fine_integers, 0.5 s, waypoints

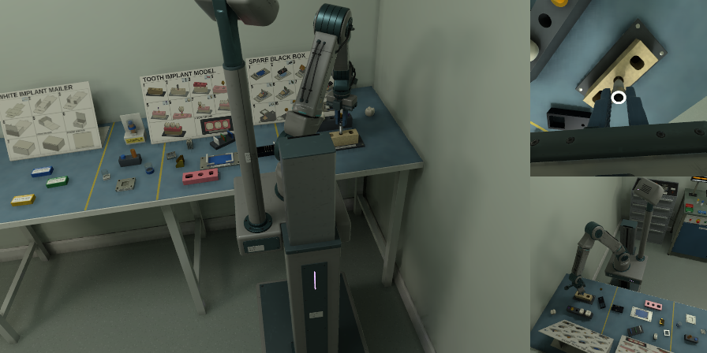R 425 -229 112, 0 0 -100, -65 -76 1, 19. Base. Camera -993 124 1032, 78 -1 -63, -9 -99 -10
42478,-22893,11193,29438,-10836,-38,1880,0,0,0

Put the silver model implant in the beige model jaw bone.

42540,-22896,8242,29431,-10844,-26,896,-1,-1,-4
